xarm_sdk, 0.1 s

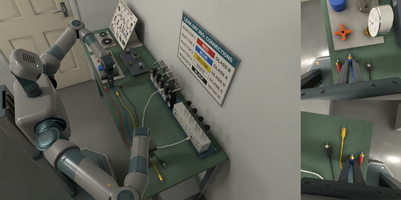R 451 -374 14, 0 -14 -99, -100 1 0, 12. L 462 288 14, 0 14 -99, 100 -1 0, 12. Base. Camera 276 -831 1129, 27 59 -76, 91 -42 -1
right.set_servo_cartesian([451.2, -374.4, 13.6, 180.0, -7.8, -90.4])
right.set_gripper_position(80)
left.set_servo_cartesian([462.0, 288.1, 13.9, 179.9, -8.1, 89.6])
left.set_gripper_position(80)
base.move(0.0, 0.0, 0.0)

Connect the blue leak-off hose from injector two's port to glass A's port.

right.set_servo_cartesian([451.1, -373.8, 14.6, 180.1, -7.8, -90.4])
right.set_gripper_position(2)
left.set_servo_cartesian([462.9, 287.8, 15.3, 180.0, -8.1, 89.5])
left.set_gripper_position(0)
base.move(-0.1, 0.0, 0.0)
